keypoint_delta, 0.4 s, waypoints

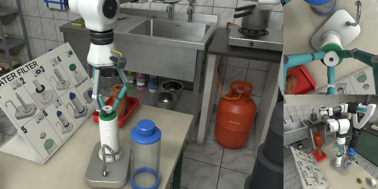R -100 415 648, 0 100 0, -98 0 -19, 23, tips 0 -18 199, 17 10 199, -14 9 199. Camera 618, 0 49 87, 100 0 0

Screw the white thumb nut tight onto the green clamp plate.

R500499500484500482515500516t500515495i480487492m519488492
